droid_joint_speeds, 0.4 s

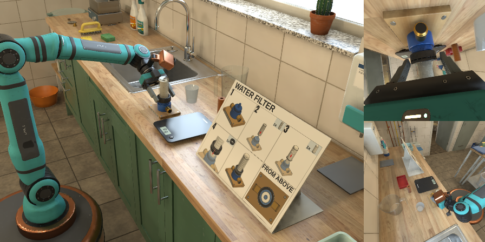R joints -4 -6 113 -57 77 103, 608 -141 72, 11 -81 -57, 99 13 -1, 76. Base. Camera -83 -1381 771, 46 73 -50, 85 -53 0

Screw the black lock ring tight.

[0.06, -0.20, 0.18, -0.08, -0.59, -0.39, 0.31, 0.000, 0.000, 0.000]
